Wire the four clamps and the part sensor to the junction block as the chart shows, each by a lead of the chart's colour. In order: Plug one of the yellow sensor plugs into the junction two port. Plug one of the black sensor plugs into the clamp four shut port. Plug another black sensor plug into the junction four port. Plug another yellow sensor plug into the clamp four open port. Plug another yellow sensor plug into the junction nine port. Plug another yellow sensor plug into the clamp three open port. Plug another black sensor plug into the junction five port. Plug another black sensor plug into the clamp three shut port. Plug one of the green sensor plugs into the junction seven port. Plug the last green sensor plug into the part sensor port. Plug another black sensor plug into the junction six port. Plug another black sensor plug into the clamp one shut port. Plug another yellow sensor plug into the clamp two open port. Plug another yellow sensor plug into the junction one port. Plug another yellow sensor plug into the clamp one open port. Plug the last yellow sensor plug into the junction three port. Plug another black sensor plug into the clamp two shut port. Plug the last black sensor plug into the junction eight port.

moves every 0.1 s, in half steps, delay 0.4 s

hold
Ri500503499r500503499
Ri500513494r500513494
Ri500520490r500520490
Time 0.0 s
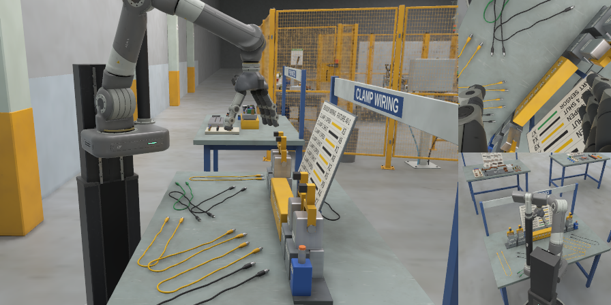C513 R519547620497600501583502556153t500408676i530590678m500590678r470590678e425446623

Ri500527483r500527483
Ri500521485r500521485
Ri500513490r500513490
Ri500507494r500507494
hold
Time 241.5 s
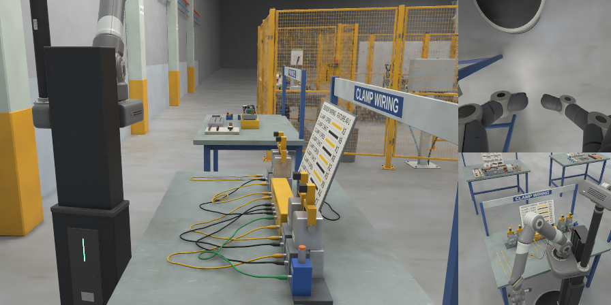C513 R351580742501600498402501517018t500478658i530624657m500519660r470625657e386432700

B511500501
B503500498
B500500491
B501500482
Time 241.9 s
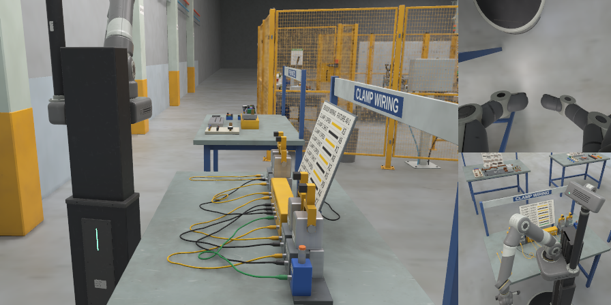C513 R353580759501600497401501516018t500478658i530624657m500519660r470625657e388432714

B503500473
R503500503 B504500465
B504500458
B505500451
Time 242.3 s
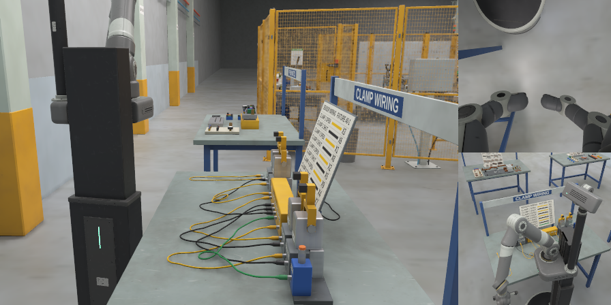C513 R355580760501600498402501518018t500478658i530624657m500519660r470625657e390432715

R502500499 B506500444
B506500438
B507500433
B508500428
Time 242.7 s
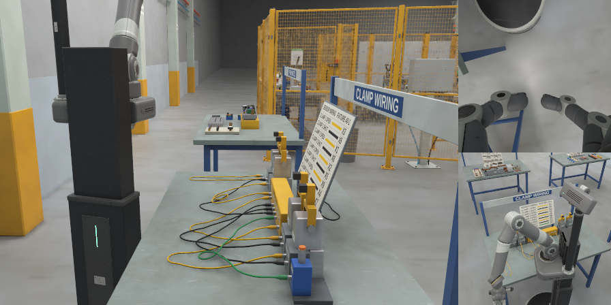C513 R370580766500600498404501529018t500478658i530624657m500519660r470625657e401431717

B508500424
B508499422
R502500499500502500500 B508499420
B508499419
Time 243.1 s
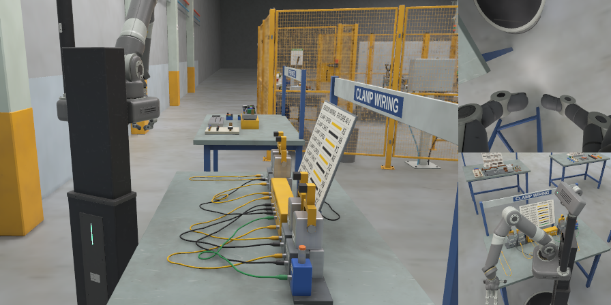C513 R396580770500600498412501547018t500478658i530624657m500519660r470625657e417431716

B509499419
B509499420
B508499421
B508499424
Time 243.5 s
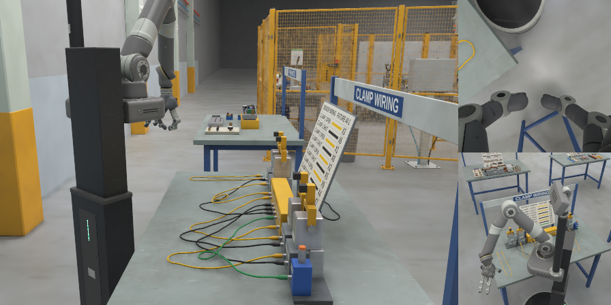C513 R429580769499600498426501568018t500478658i530624657m500519660r470625657e436432711

B508499428
B507499433
B506500438
R497498499 B506500443
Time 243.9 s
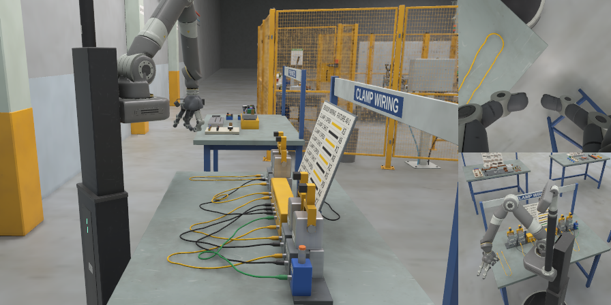C513 R460580760499600498445501584018t500478658i530624657m500519660r470625657e453432702

B506500449
B505500457
B503500465
R498500501 B502500472
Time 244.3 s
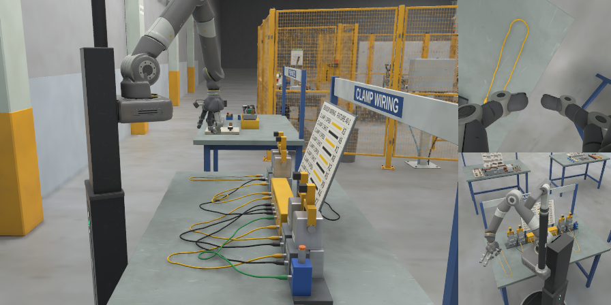C513 R484580746498600498463501593018t500478658i530624657m500519660r470625657e465432692

B502500480
R498500501500498500500 B502500489
R499500503
hold
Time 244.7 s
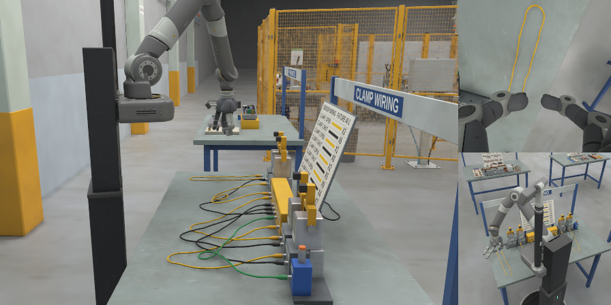C513 R497580736498600498475501597018t500478658i530624657m500519660r470625657e471432684

hold
hold
hold
R514514496t500494500m500507500
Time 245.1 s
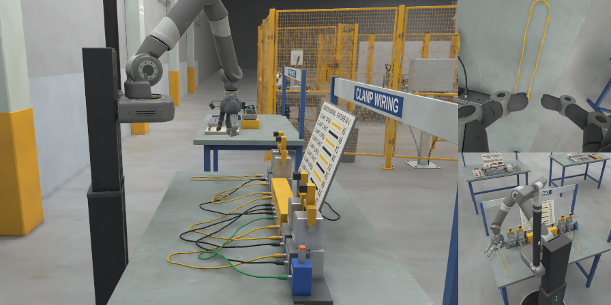C513 R500580733498600499477501597018t500478658i530624657m500519660r470625657e472432683

R527528493500498500500t500492500m500508500
R542540491500490500500
R549546487500480500500
R559556485500466500500
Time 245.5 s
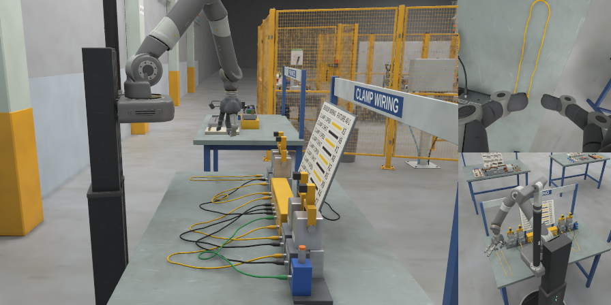C513 R500580733498600499477501597018t500478658i530624657m500520660r470625657e473432684

R571566482500456500500
R574572481499454498500
R570570481501456497500
R556560484501466497500
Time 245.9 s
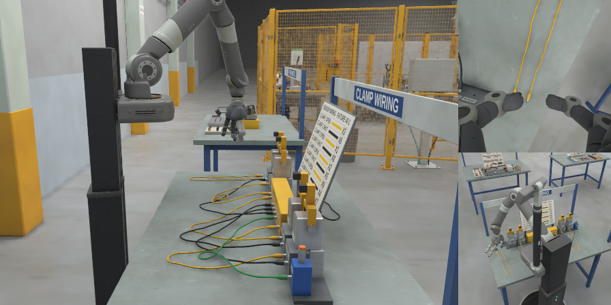C513 R509589731498600498466501594033t500471657i530624657m500527660r470625657e484442684

R545550487501478497500
R530542494
R518534497
R508518499500500500500
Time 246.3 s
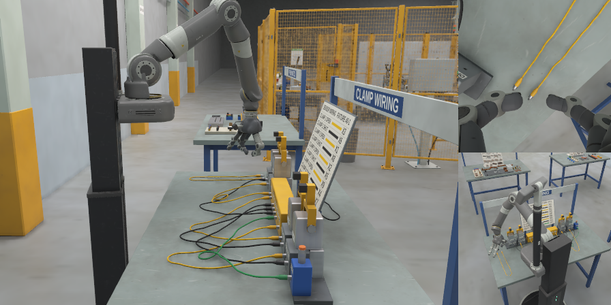C513 R524605726498600497437501577034t500471658i530624657m500527660r470625657e497457681

hold
R500500500
hold
hold
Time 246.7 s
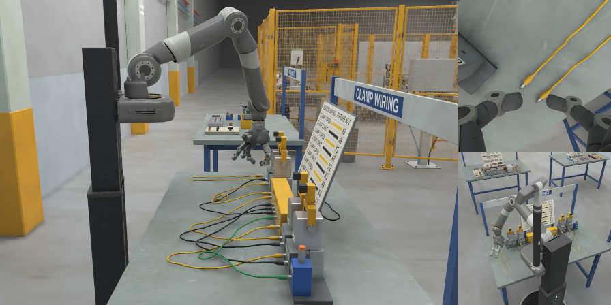C513 R530614725499600497431501573034t500471658i530624657m500527660r470625657e501464680

hold
hold
R499500498
hold
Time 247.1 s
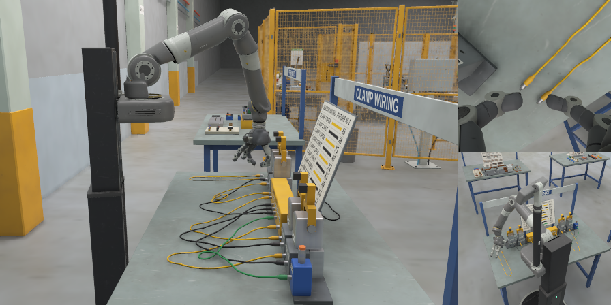C513 R530614725499600497431501573034t500471658i530624657m500527660r470625657e501464681

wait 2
R497508497500514500500t500507501m500495500
R493520494500532500500
R492526492500548500500t500506500m500495500
R493528494500558500500t500499499m500499499
R493528494499562498500t500500498i500498502m500496498r500498501
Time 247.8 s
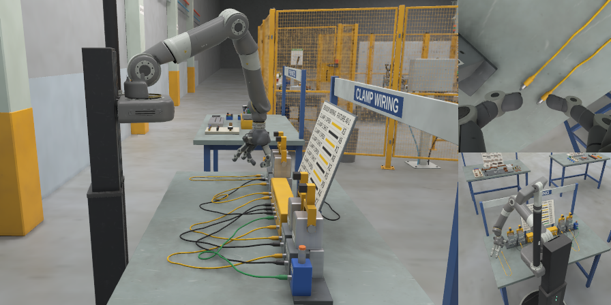C513 R530615725499600497435501576031t500472658i530624657m500526660r470625657e501464681

R494528496499558498500t500498500i500500501m500499500r500499500
R494530496500544500500t500501499i500498502m500497499r500499501
R496532495500528500500t500502501i500501500m500499501r500502498
R498532496500512500500t500501500i500499500m500498500r500501500
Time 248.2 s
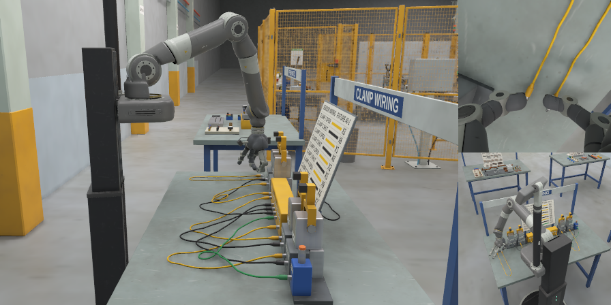C513 R529621723498600498472502596023t500476657i530624657m500522659r470624658e500467687

R499528498t500503501i500502499m500498501r500501499
R500516500502500499500t500505500m500496500
Rm500496500
Rt500504500m500496500
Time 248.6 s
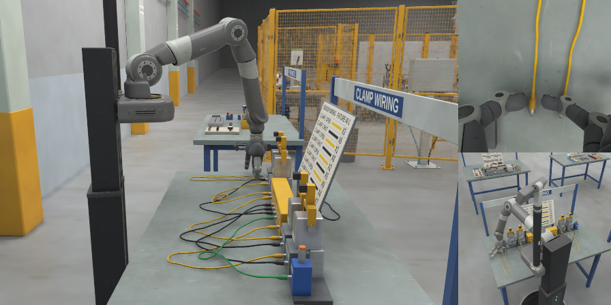C513 R529628723497600498496502600020t500477658i530623658m500519660r470624657e501472691

Rt500504500m500496500
Rm500496500
Rt500504500m500496500
Rt500504500m500496500
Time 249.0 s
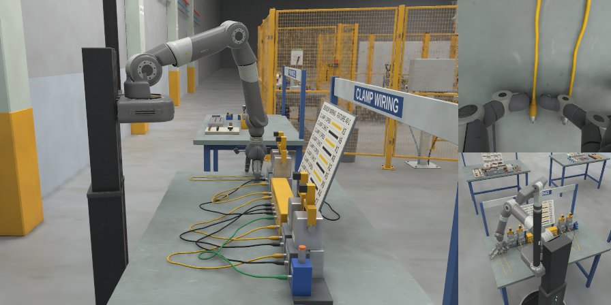C513 R529630723497600499496501600011t500481658i530625657m500515660r470625657e502473691

Rt500504500m500496500
Rt500499500m500499500
Rt500502499i500498502m500496498r500498502
R500500500t500504498i500493506m500493497r500493506
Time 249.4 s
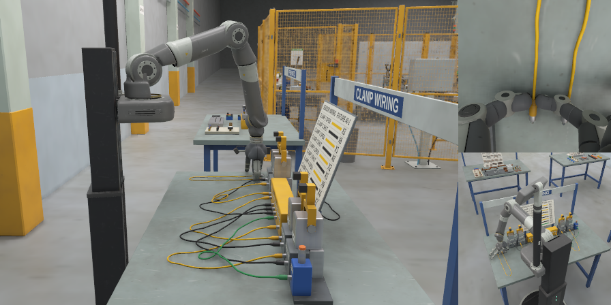C513 R529630723497600498496501600003t500485658i530625657m500511660r470625657e502473691

Rt500505498i500493506m500492496r500493506
Rt500503499i500492506m500495498r500492506
Rt500503498i500492506r500492506
Ri500492506r500492506
